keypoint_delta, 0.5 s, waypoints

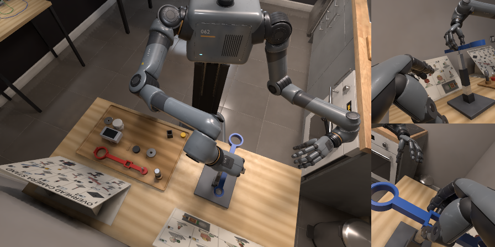R 161 674 231, 9 97 22, 93 0 -38, 28, tips 17 22 123, 25 67 125, 6 66 124, -14 43 56. L 473 768 310, -74 67 -9, 47 61 64, 96, tips 17 13 122, 29 -106 123, 6 -107 125, -18 -107 121. Base. Camera 976, 1 86 51, 100 -1 0

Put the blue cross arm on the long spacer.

R501540502512500495485501506t503527492i499486496m500488495r500500500 L500500500 B500500500
